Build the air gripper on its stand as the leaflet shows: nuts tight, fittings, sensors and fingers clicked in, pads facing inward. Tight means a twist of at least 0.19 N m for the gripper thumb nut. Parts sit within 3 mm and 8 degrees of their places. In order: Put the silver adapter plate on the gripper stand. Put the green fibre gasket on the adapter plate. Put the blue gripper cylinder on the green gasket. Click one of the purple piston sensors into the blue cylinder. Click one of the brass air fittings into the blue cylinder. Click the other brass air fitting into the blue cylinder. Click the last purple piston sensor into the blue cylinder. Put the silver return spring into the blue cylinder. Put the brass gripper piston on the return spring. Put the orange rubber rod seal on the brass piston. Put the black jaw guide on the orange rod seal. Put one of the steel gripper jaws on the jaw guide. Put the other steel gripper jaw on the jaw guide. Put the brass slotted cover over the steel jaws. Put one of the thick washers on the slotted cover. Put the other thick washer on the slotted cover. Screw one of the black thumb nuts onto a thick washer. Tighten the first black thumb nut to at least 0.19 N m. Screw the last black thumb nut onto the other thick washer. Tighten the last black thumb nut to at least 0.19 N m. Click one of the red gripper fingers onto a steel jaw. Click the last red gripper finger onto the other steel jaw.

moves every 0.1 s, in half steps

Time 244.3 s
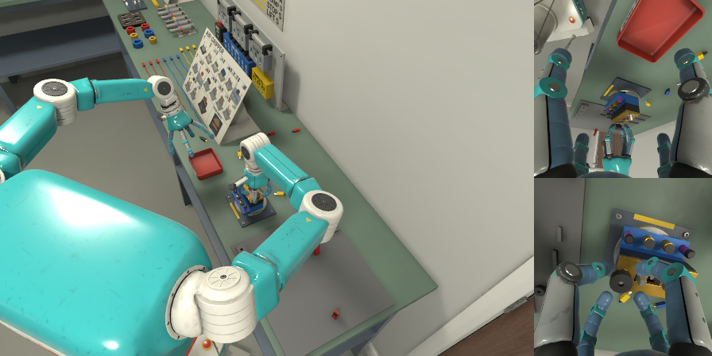C551 R495735426500600500496500600040t500474623i526500623m500527624r474500623e532672364 L440721467537590475486532594126t500573623i573500623m500427623r427500623e365654437

R499498497499390502500
R499496497500390500500
R501496498500390500500
R500498500500390500500
R498498499500390500500e500486504
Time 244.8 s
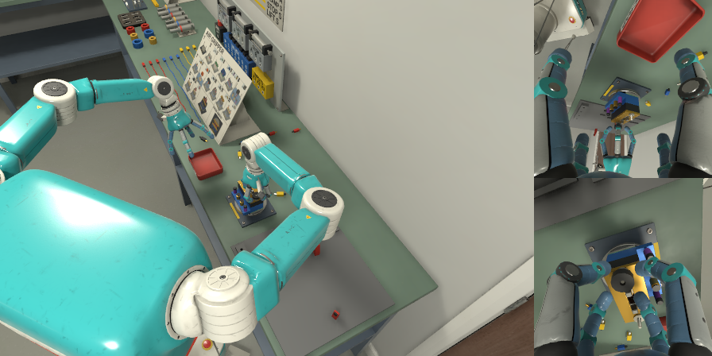C551 R495735426500600500412500548040t500474623i526500623m500527624r474500623e532670365 L440721467537590475486532594126t500573623i573500623m500427623r427500623e365654437

R499496497500390500500
R499496497500390500500
R499498497500390500500
R500498500500388500500
R500496500500390500500e502484501
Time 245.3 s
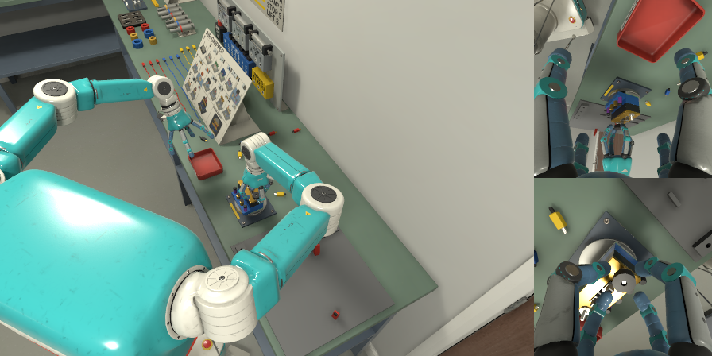C551 R495735426500600499414500449040t500474623i526500623m500527624r474500623e532667365 L440721467537590475486532594126t500573623i573500623m500427623r427500623e365655437

R499496497502390501500
R501496498502390501500
R501498498500390500500
R500496500500390500500
R498496499500390500500
